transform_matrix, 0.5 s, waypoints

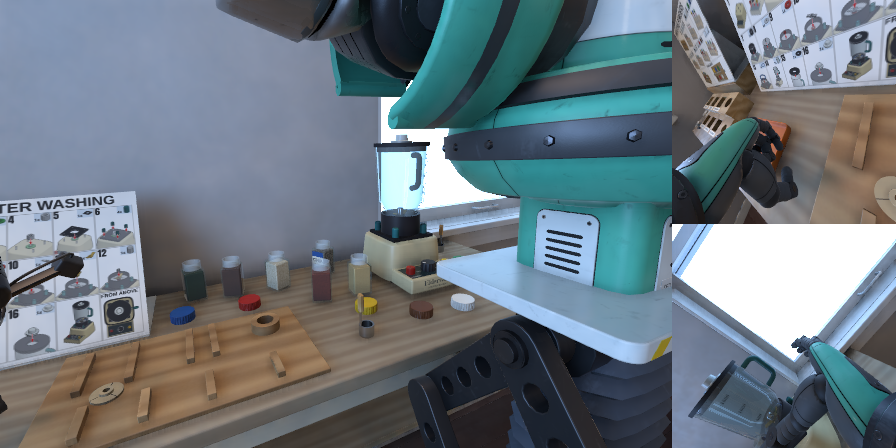R 419 -271 252, 57 82 0, 82 -57 0, 96, tips 15 -33 109, 21 127 110, 4 127 112, -12 127 108, -30 122 87. L 268 661 35, 0 1 -100, -62 -79 0, 15, tips 17 -26 107, 17 -68 108, 6 -44 74, -10 -40 66, -22 -39 60. Base. Camera -214 372 343, 90 -36 -24, -38 -92 -3
right matrix: -0.003 0.824 0.567 0.419 0.002 -0.567 0.824 -0.271 1.000 0.003 0.000 0.252; gripper: 0.096; thumb: 0.015 -0.033 0.109; index: 0.021 0.127 0.110; middle: 0.004 0.127 0.112; ring: -0.012 0.127 0.108; little: -0.030 0.122 0.087
left matrix: 0.786 -0.618 -0.001 0.268 -0.618 -0.786 0.006 0.661 -0.004 -0.004 -1.000 0.035; gripper: 0.015; thumb: 0.017 -0.026 0.107; index: 0.017 -0.068 0.108; middle: 0.006 -0.044 0.074; ring: -0.010 -0.040 0.066; little: -0.022 -0.039 0.060
base: 0.000 0.000 0.000

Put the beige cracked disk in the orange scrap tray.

right matrix: -0.002 0.824 0.567 0.419 0.002 -0.567 0.824 -0.271 1.000 0.003 0.000 0.252; thumb: 0.016 -0.033 0.109; index: 0.021 0.127 0.109; middle: 0.004 0.126 0.112
left matrix: 0.529 -0.848 0.002 0.285 -0.848 -0.529 0.002 0.553 0.000 -0.002 -1.000 0.026; little: -0.021 -0.039 0.060
